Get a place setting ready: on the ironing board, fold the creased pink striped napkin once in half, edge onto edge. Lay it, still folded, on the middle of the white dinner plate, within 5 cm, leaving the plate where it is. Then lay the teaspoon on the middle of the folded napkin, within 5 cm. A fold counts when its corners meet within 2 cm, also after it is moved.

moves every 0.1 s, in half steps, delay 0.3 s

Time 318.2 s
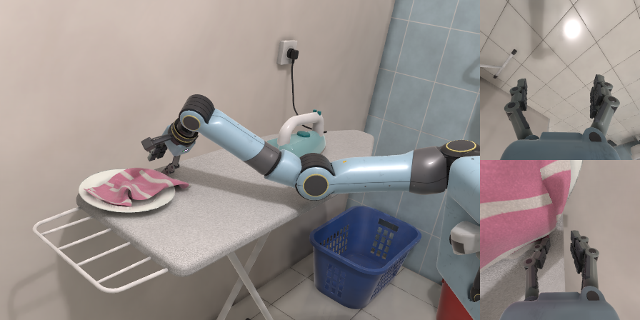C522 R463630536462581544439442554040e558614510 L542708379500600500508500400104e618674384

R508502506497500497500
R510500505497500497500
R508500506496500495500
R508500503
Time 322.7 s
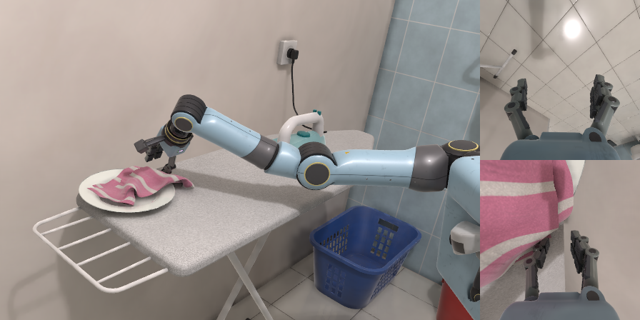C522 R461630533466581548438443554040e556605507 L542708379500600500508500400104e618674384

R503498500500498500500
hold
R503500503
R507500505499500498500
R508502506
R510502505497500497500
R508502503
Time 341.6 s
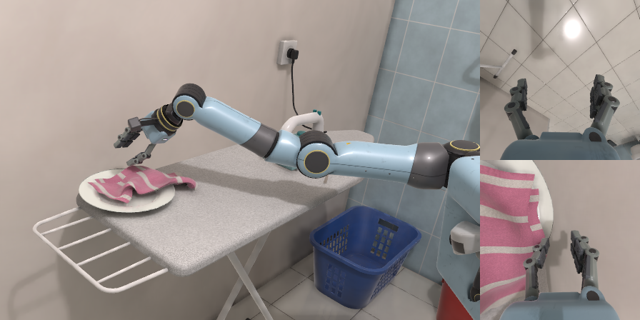C522 R442621524435573522443435550040e556600510 L542708379500600500508500400104e618674384

R501506502
R502506499
R500506500
R502506499
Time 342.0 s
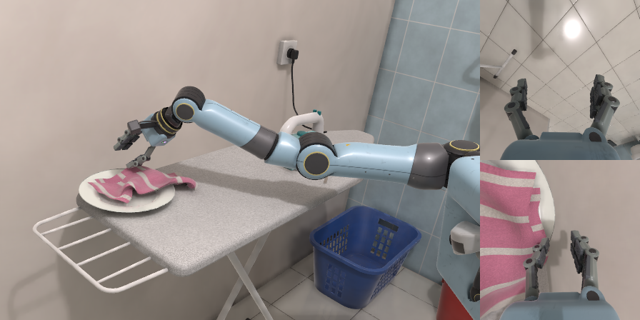C522 R442623524435573522443435550040e556601510 L542708379500600500508500400104e618674384

R500506500
R501506502
R500504500
R503504500
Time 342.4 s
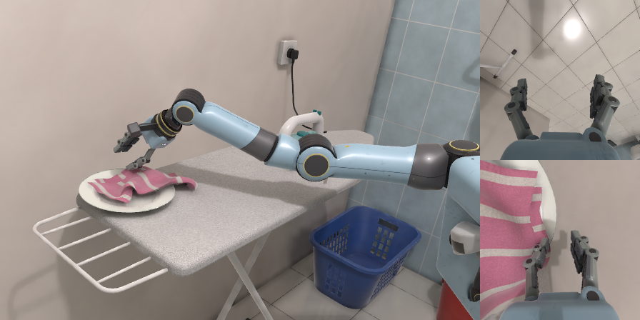C522 R442624524435573522443435550040e556602510 L542708379500600500508500400104e618674384

R500498500
hold
hold
R503500500
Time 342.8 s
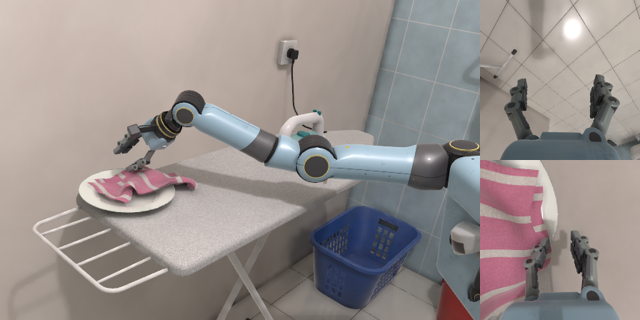C522 R442625524435573522443435550040e556602510 L542708379500600500508500400104e618674384

hold
hold
hold
hold
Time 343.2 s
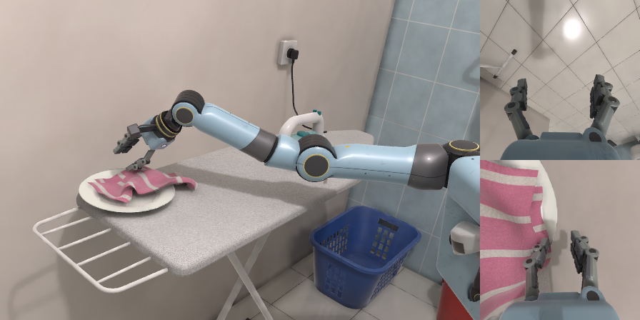C522 R442624524435573522443435550040e556602510 L542708379500600500508500400104e618674384

R500500500501498502500
hold
R499500498500498503500
R497500497
R498500494500498503500
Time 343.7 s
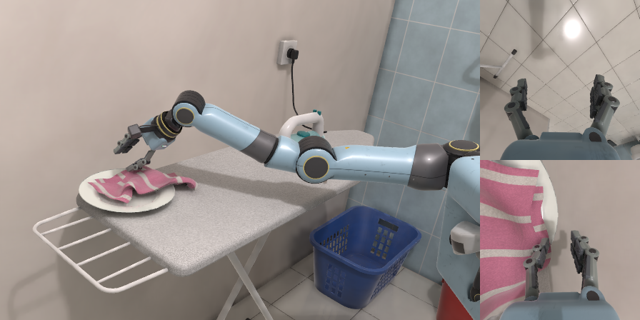C522 R442624524435573521443434549040e556603510 L542708379500600500508500400104e618674384

R496500493
R495500494
R496498495
R498498494
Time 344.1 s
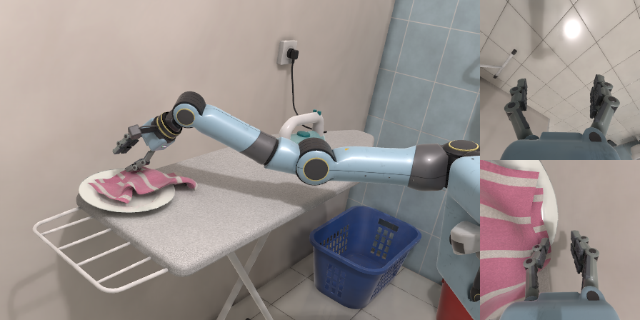C522 R442625523434572520443434549040e556604510 L542708379500600500508500400104e618674384

R498498494500498503500
R496498495
R496500495
hold
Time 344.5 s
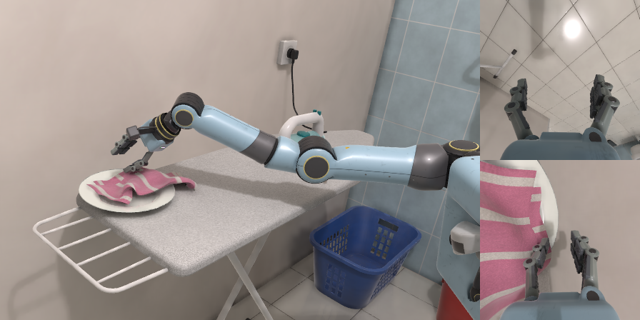C522 R441625522433571520444433548040e556603509 L542708379500600500508500400104e618674384

hold
hold
R501496502 L500496500
R503486500e503490500 L500488500e500490500
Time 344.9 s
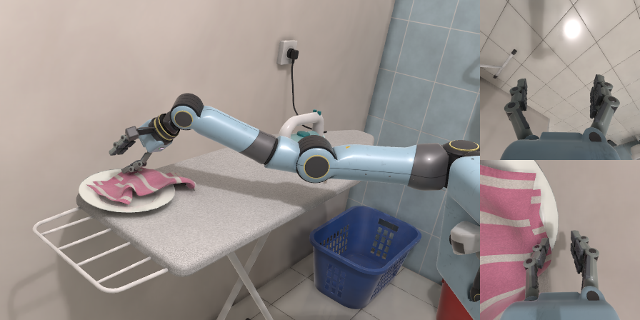C522 R440625521433571520444433548040e556602509 L542708379500600500508500400104e618674384

R503470500e506468500 L500474500e500474500
R503454500500500503500e507440499 L500458500e500458500
R503444500e510416499 L500448500e500450500
R503434500e510404499 L500440500e500446500
R504430499e510410499 L500444500e500450500
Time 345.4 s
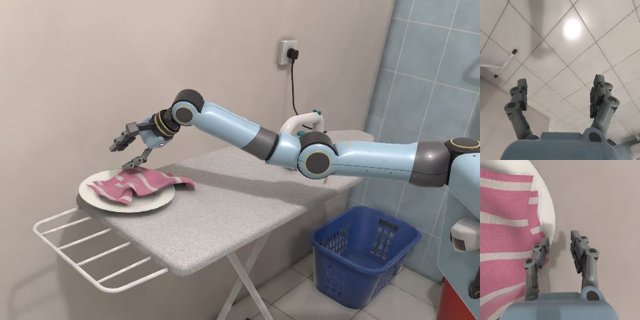C522 R440618521432571520444433548040e557596509 L542702379500600500508500400104e618670384

R504434499500500503500e510430499 L500454500e503454500
R506436500500500503500e508444501 L500460500e504456499
R506432500500500503500e508446501 L500458500e504454499
R506426500498500504500e508442501 L502456499e504454499
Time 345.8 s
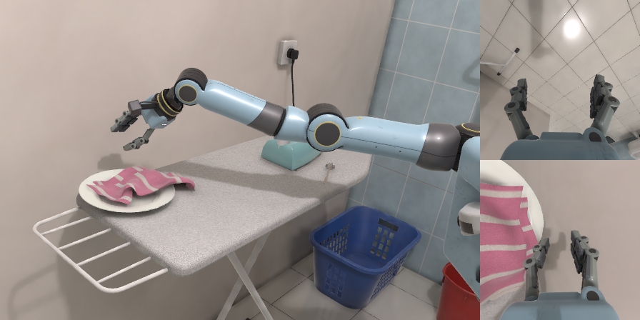C522 R441606521431570520445432548040e559579509 L542693379499600500508500400104e618660384

R506434500e508444501 L503460500e506454500
R506434500500500503500e508444501 L503460500e506454500
R506434500500500503500e508444501 L501458502e503452500
R506430500501500504500e508444501 L500456500e503452500
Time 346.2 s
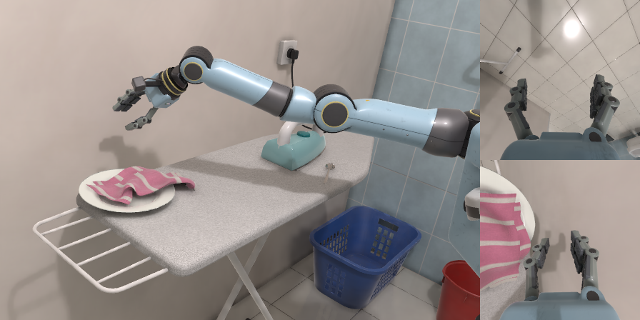C522 R442593521429568519447431549040e560567509 L542685379500600500508500400104e618650384

R506434500e508444501 L500458500e503452500
R506444500500500503500e507450499 L500464500e504454499
R503460500e506462500 L503476500e506462500
hold
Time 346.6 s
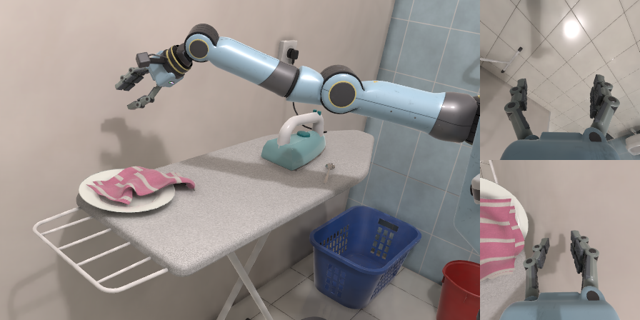C522 R443580521428567520448430548040e562556509 L542676379500600500508500400104e618641384

hold
hold
hold
R503494500
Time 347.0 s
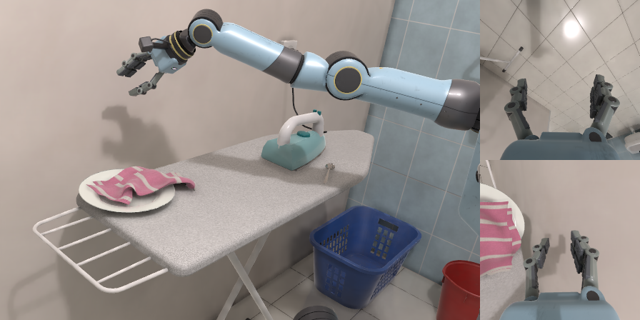C522 R443575521427566519449429549040e563551509 L542674379500600500508500400104e619636384

hold
R510514502502502496500 L500498500
R522540504504502489500
R532562507506504482500
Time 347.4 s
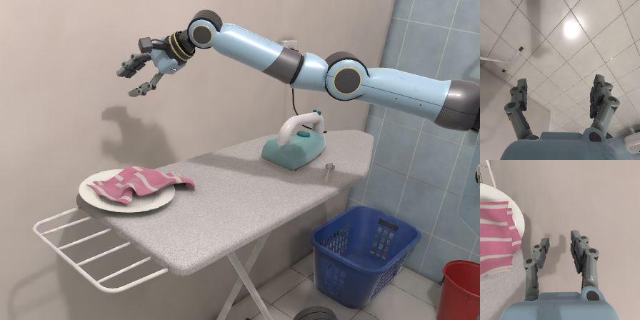C522 R443575521428566519449429549040e563551509 L542673379500600500508500400104e619636384

R535568510503508482500
R536566508501512480500
R536568508501512480500
R538564510501510480500
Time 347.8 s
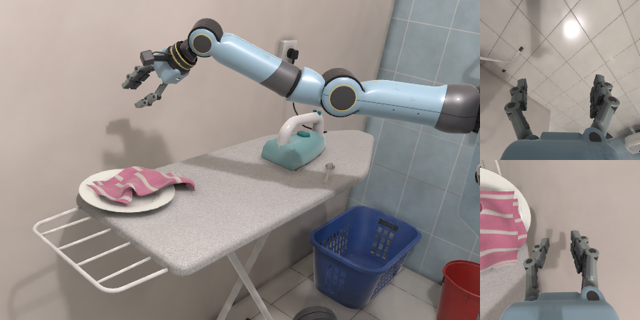C522 R448585523435572523444433549040e562563509 L542673379500600500508500400104e619636384

R542564509501510480500
R546558510503512479500
R552554508504512478500
R556550510504512478500
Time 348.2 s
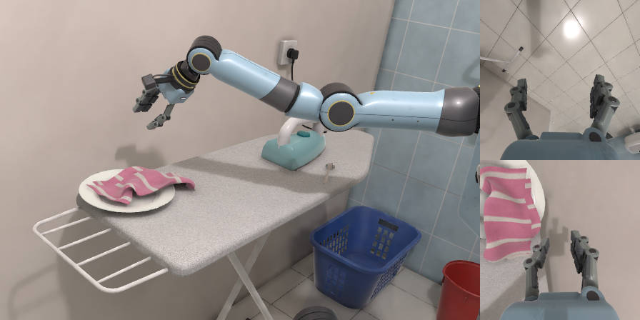C522 R457600525449581529439442553040e563571509 L542673379500600500508500400104e619636384

R556550510506512479500
R550556509504512478500
R542562506506510476500
R528550505506508482500
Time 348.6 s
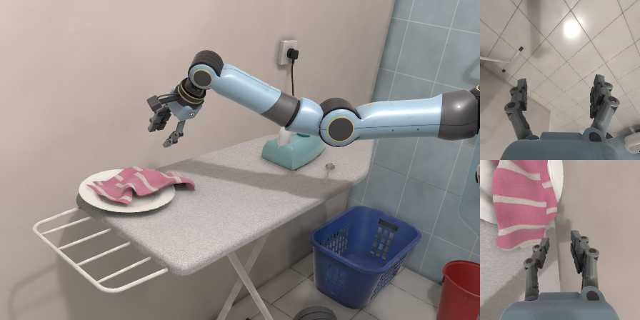C522 R466609526461586535435448556040e565580508 L542673379500600500508500400104e619636384

R515526503
R506504500500502497500
hold
hold
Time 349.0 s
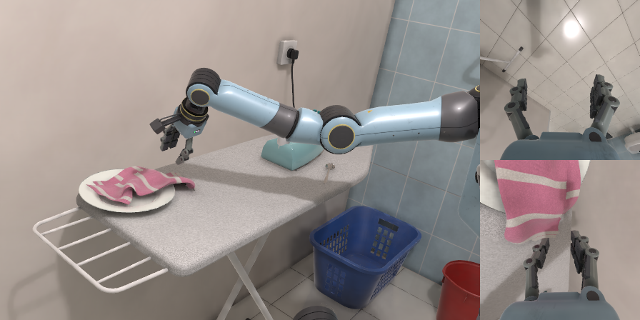C522 R472619527474588539433454558040e565582507 L542673379500600500508500400104e619636384

R501510502498498501500
R504522502495498504500
R505532503495496504500
R505530503495496504500
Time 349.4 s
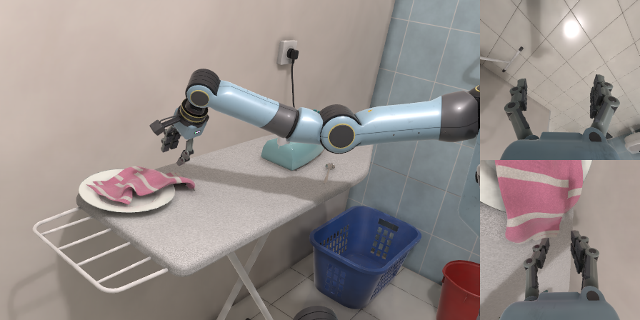C522 R472620527474588538433455558040e565582507 L542673379500600500508500400104e619636384

R505530503495498504500
R505528503495498504500
R504518505
hold
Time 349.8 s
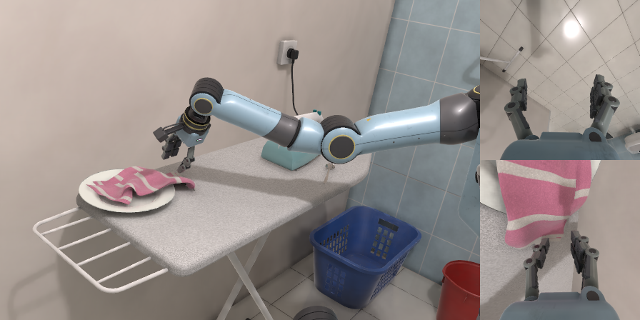C522 R473626528470589535433455559040e568589509 L542673379500600500508500400104e619636384

hold
R502498499
hold
R502500499
R502504499
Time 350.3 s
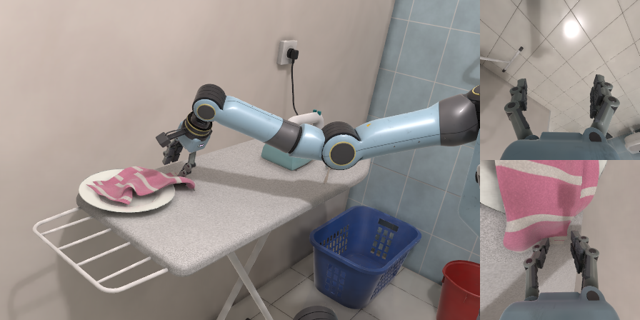C522 R474628528470589534433455558040e569592510 L542673379500600500508500400104e619636384

R503508500502500499500
R503510500
R500508500
R500506500
R500506500
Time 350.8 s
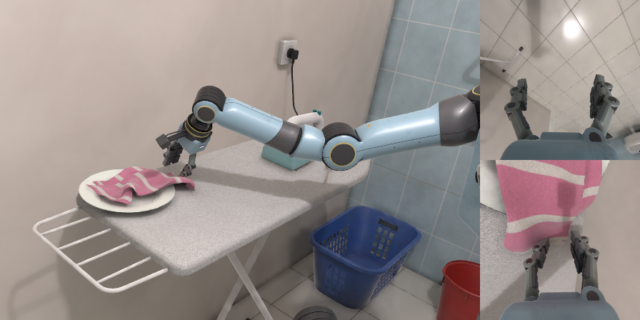C522 R474630528470589535432455558040e569592509 L542673379500600500508500400104e619636384

R503506500
R503508500
R500500500
R500498500
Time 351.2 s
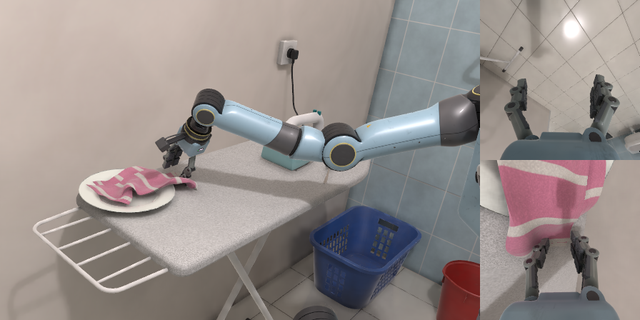C522 R474631528470589535432455558040e569593509 L542673379500600500508500400104e619636384

hold
hold
hold
hold
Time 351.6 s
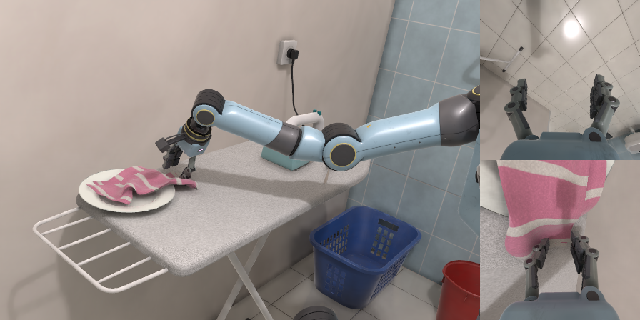C522 R474631528470589535432455558040e569593509 L542673379500600500508500400104e619636384

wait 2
R501500502
R501502502498500501500
R504502505
R508502506499500498500
R512502511
R512502511500502497500
R512502511500502497500
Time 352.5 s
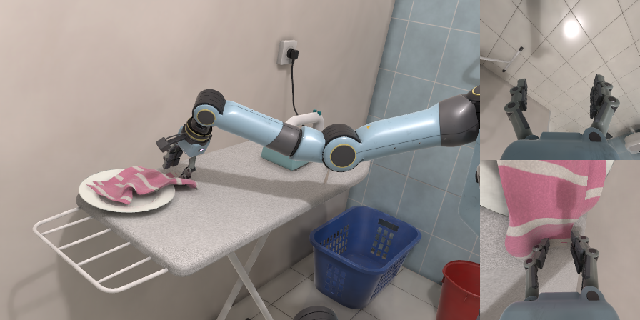C522 R474631529469589534433455558040e570594510 L542673379500600500508500400104e619636384

R512502511
R512502511500500497500
R510502512500500497500
R512502511
